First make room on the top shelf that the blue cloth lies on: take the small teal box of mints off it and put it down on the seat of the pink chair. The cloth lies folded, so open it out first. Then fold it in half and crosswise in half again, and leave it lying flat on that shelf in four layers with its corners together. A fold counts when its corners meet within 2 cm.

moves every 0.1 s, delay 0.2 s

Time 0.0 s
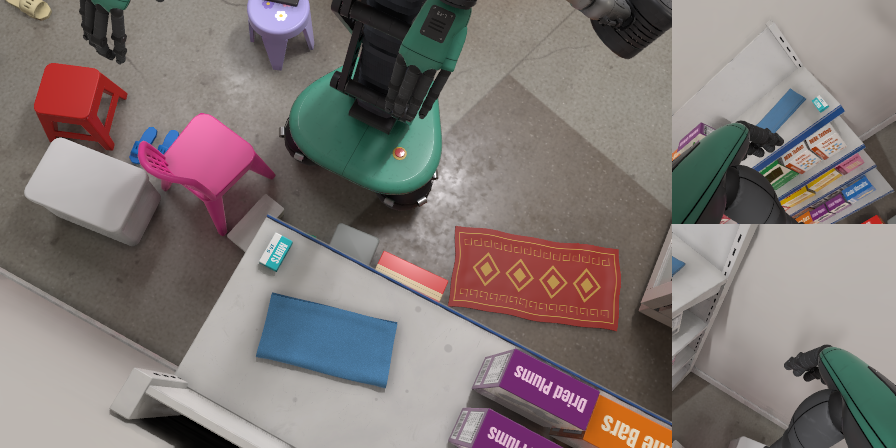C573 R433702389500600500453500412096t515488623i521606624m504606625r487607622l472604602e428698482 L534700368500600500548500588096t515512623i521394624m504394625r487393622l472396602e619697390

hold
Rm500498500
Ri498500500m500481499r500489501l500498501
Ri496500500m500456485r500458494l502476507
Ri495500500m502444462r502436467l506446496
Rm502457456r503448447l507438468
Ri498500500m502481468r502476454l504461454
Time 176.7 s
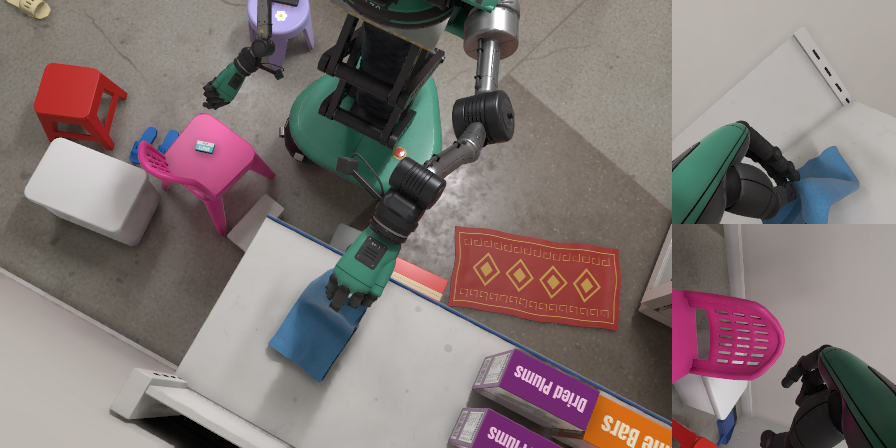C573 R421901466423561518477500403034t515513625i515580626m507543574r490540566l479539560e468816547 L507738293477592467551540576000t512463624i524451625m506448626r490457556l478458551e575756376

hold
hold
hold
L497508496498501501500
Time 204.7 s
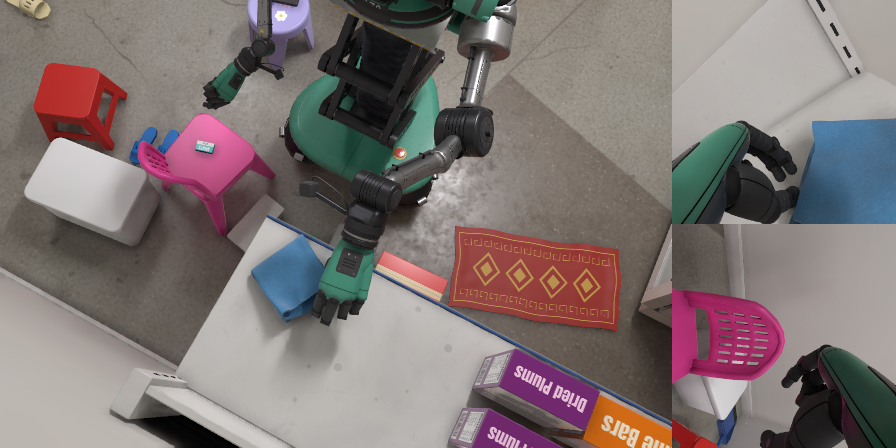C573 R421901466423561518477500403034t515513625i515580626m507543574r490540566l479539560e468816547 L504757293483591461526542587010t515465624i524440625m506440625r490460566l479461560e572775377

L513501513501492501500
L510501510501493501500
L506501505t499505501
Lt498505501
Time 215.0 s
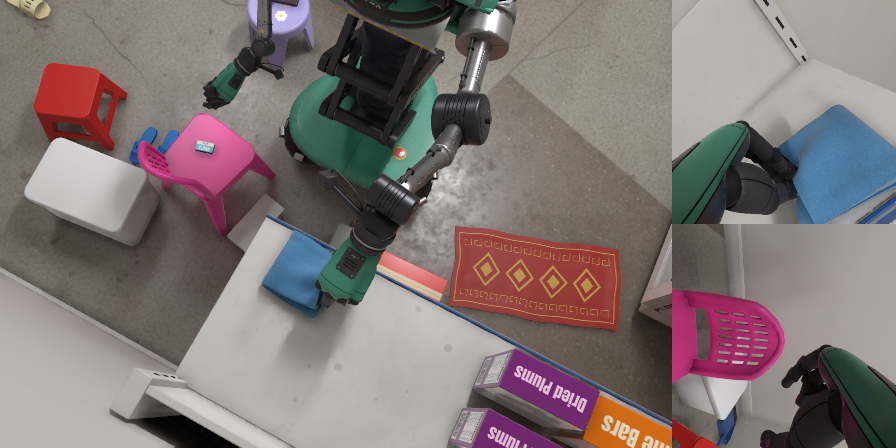C573 R421901466423561518477500403034t515513625i515580626m507543574r490540566l479539560e468816547 L504756299492599489558513581000t513462625i524451625m506449626r490457556l478458551e566759378

L500499500t506465483i495516493m499515491r500500501l500500501
L500498499t504481491i498504497m500504495r500502503
L500497499t503500498i499496499m501492499r501503505l501501504
L500497500t503508499i501487501m500488500r500502509l501502505
Lt503508499i501485500m500488500r500501507
L500497500t503509500i501486498
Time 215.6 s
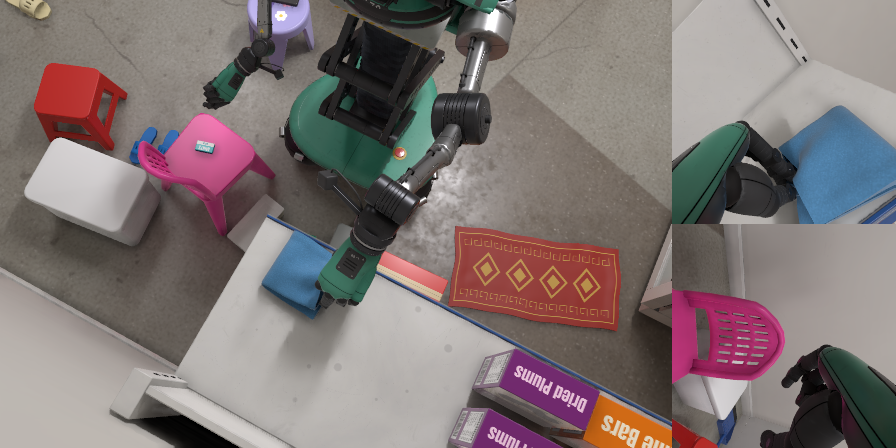C573 R421901466423561518477500403034t515513625i515580626m507543574r490540566l479539560e468816547 L504756299492599489557514581000t512462625i523450626m506447625r490459558l478458552e566759378

L500497500t501504500i500495499m500498500r500500502l500500502
L500496500t500500501i500501500
L500491501t500494500i500502501m500501500l500501502
L500486502t501486497i499506499m500505498r500500498l501501500
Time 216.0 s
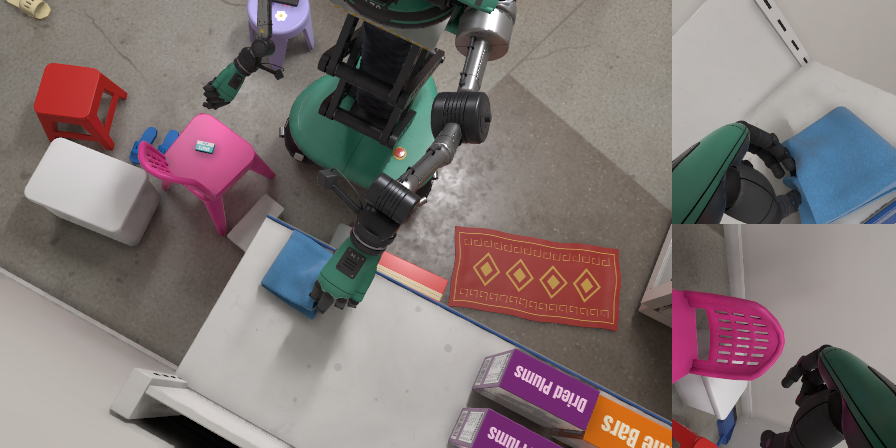C573 R421901466423561518477500403034t515513625i515580626m507543574r490540566l479539560e468816547 L504755299492599489557513581021t515471624i524434624m506435625r490460565l478460557e565758378

L500487506t502479493i498509497m500509496r500500497l501500498
L500490511t501488496i499506498m500506498
L500495514t500499500i500501500m500501500r500500497l501499497
L500498514t498516505i501494502m500494503r500500502l500501502
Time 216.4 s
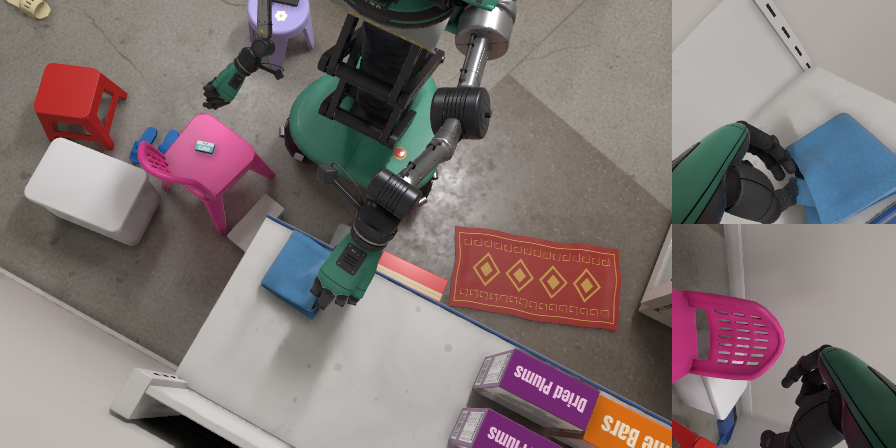C573 R421901466423561518477500403034t515513625i515580626m507543574r490540566l479539560e468816547 L504750300492599489557514581003t516459622i523440624m506440623r490460564l479461558e565755379

L500499509r500500502l500501504
hold
Lr500500502l500500502
Lr500500501
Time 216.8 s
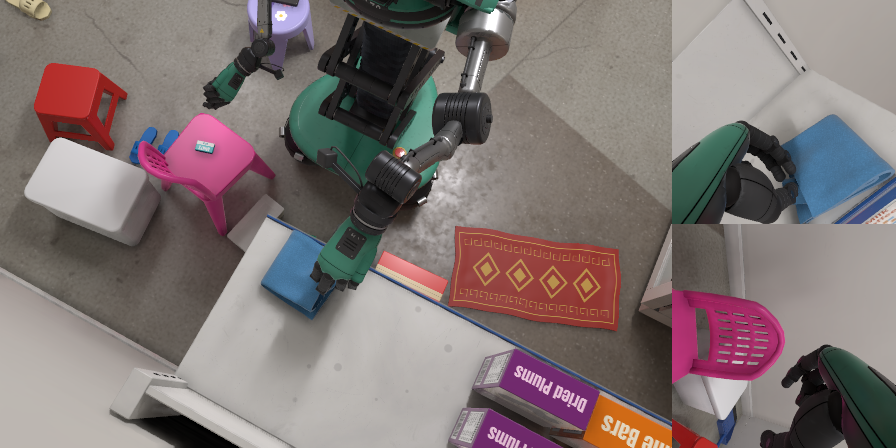C573 R421901466423561518477500403034t515513625i515580626m507543574r490540566l479539560e468816547 L504749305492599489557514581014t515467624i523437625m506438625r490460565l479461559e566758378

L500499499
L501498494501500499500
L501497488
L501497486502500499500
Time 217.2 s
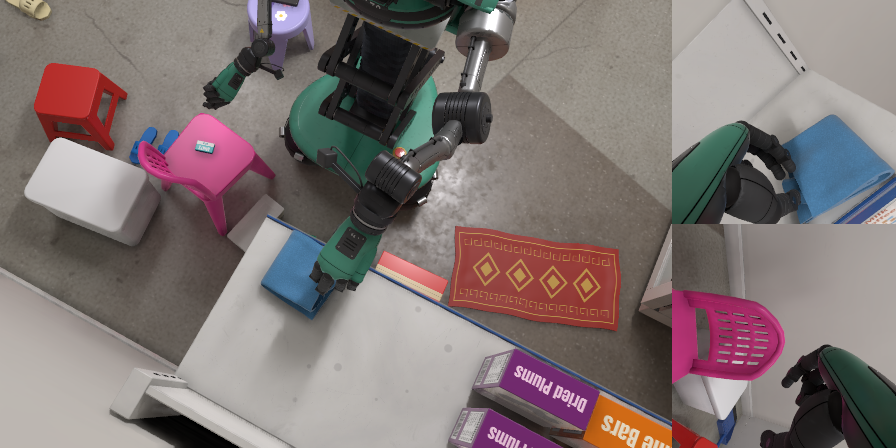C573 R421901466423561518477500403034t515513625i515580626m507543574r490540566l479539560e468816547 L504749305492599489558513581017t515469625i523437625m506437625r490460566l479461560e566758378

L501498487
L501498493500500499500
hold
hold
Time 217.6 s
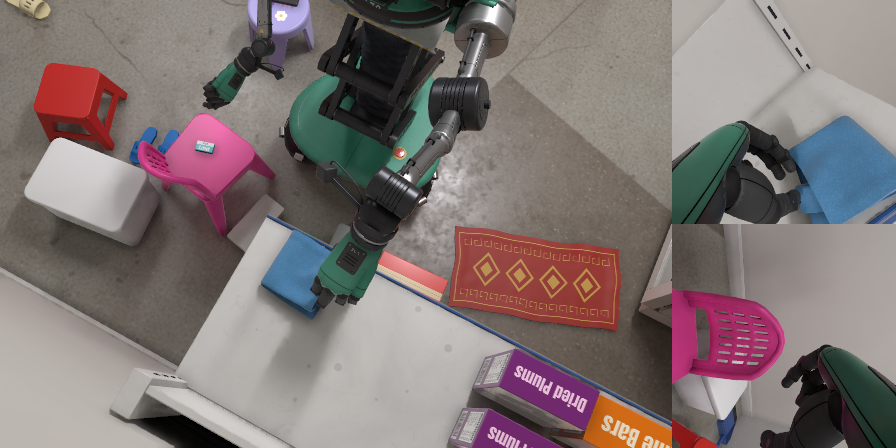C573 R421901466423561518477500403034t515513625i515580626m507543574r490540566l479539560e468816547 L505748300494599492558510581017t515469625i523437625m506437625r490460566l479461560e563748381

L500500499
hold
hold
hold
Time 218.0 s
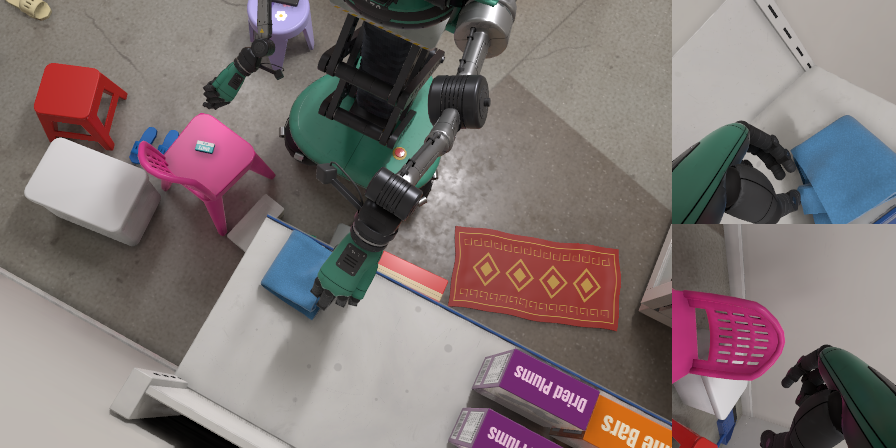C573 R421901466423561518477500403034t515513625i515580626m507543574r490540566l479539560e468816547 L505748299494599491558510581017t515469625i523437625m506437625r490460566l479461560e562748381

L500502500501500500500
L500504500
L500505500501500499500
L501506500502500499500
L500505501
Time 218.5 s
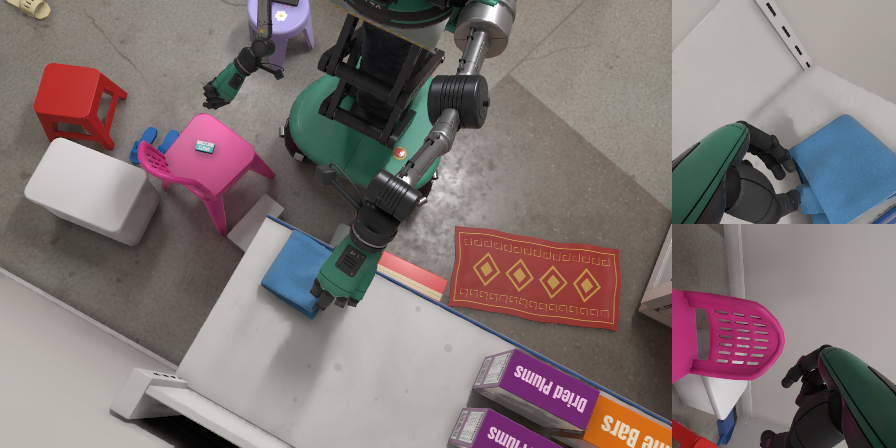C573 R421901466423561518477500403034t515513625i515580626m507543574r490540566l479539560e468816547 L505749299495600492558510581017t515469625i523437625m506437625r490460566l479461560e562748381

L500505501501500500500
L501505500501499499500
L501505499
L500505500501500499500
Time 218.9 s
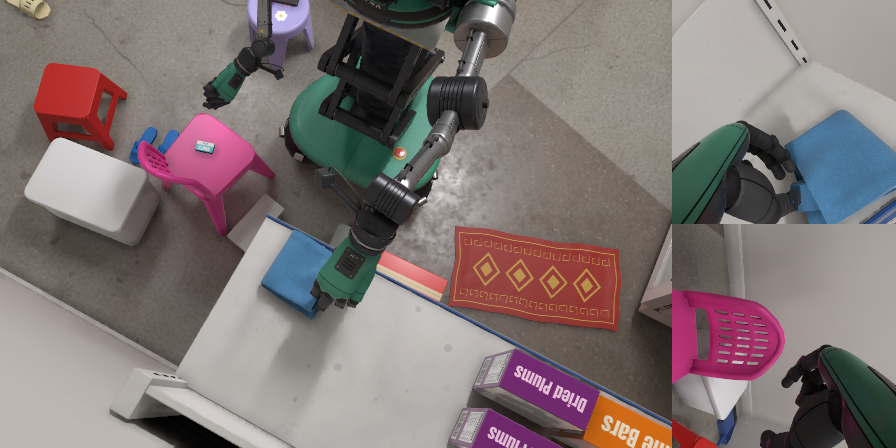C573 R421901466423561518477500403034t515513625i515580626m507543574r490540566l479539560e468816547 L505752299496600494558507581017t515469625i523437625m506437625r490460566l479461560e562749381

L500506500
L500505500501500500500
L500505500
L500505501
